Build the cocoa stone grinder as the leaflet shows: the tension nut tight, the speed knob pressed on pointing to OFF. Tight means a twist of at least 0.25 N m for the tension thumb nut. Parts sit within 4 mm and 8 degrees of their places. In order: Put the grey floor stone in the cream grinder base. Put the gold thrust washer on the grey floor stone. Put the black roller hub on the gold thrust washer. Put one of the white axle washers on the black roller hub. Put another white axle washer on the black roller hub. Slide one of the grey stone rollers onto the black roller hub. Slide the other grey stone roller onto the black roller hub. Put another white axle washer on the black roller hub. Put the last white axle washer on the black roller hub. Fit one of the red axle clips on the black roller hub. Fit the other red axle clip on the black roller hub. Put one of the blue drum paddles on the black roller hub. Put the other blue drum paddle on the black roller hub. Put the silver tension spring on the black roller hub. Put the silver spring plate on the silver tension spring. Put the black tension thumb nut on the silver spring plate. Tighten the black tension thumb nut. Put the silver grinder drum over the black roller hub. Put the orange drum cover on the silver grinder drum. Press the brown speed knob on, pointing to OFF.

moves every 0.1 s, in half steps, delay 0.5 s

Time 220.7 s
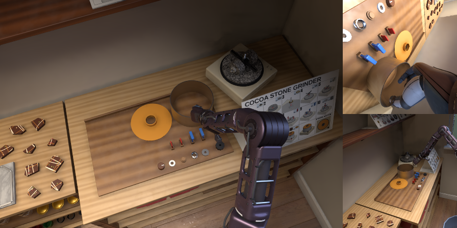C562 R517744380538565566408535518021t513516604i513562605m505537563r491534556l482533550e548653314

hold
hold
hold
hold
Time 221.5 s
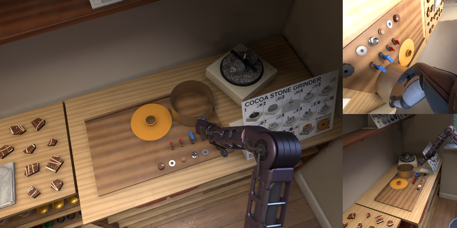C562 R521744366537565566408535518021t513516604i513562605m505537563r491534556l482533550e552653303

R460518467493486511500
R444526457488480514500
R434532452487476517500
R429536450485474518500
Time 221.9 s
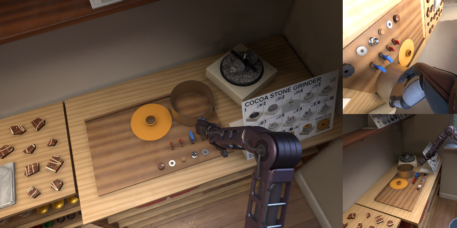C562 R521744365537565566408535518021t513516604i513562605m505537563r491534556l482533550e552653303

R431536449485474518500
R431536449485474518500
R431536449487472519500
R431534451487474519500
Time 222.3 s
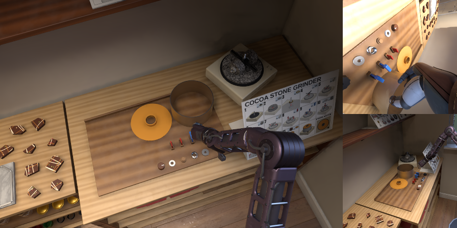C562 R514748360528570566405530508021t513516604i513562605m505537563r491534556l482533550e555656305

R431532451485474518500
R439528457486478515500
R453522467492482513500
R475512481494490508500
